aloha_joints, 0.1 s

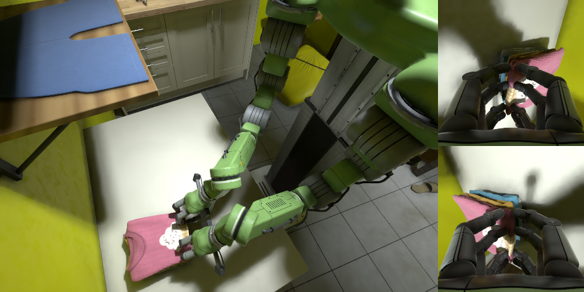R joints -44 -9 53 67 124 104 13, 522 89 77, 56 0 -83, -82 10 -56, 13, tips 18 -18 143, 18 11 141, -18 12 142, -18 -14 142. L joints 3 -30 56 89 157 98 -36, 534 193 79, 55 -9 -83, 83 -4 56, 10, tips 18 18 143, 18 -8 141, -18 -10 141, -18 12 141. Torso joints 665. Base. Camera 494 292 792, -22 -50 -84, -93 37 2
[0.054, -0.528, 0.983, 1.555, 2.739, 1.711, -0.623, 0.08, 0.018, 0.018, 0.143, 0.018, -0.008, 0.141, -0.018, -0.010, 0.141, -0.018, 0.012, 0.141, -0.763, -0.150, 0.918, 1.176, 2.172, 1.809, 0.234, 0.10, 0.018, -0.018, 0.143, 0.018, 0.011, 0.141, -0.018, 0.012, 0.142, -0.018, -0.014, 0.142, 0.665, 0.000, 0.000, 0.000]

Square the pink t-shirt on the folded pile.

[0.055, -0.548, 1.023, 1.583, 2.715, 1.770, -0.645, 0.11, 0.018, 0.018, 0.145, 0.018, -0.012, 0.144, -0.018, -0.013, 0.144, -0.018, 0.014, 0.143, -0.774, -0.170, 0.962, 1.195, 2.137, 1.867, 0.198, 0.12, 0.018, -0.018, 0.145, 0.018, 0.013, 0.144, -0.018, 0.014, 0.144, -0.018, -0.016, 0.144, 0.665, 0.000, 0.000, 0.000]
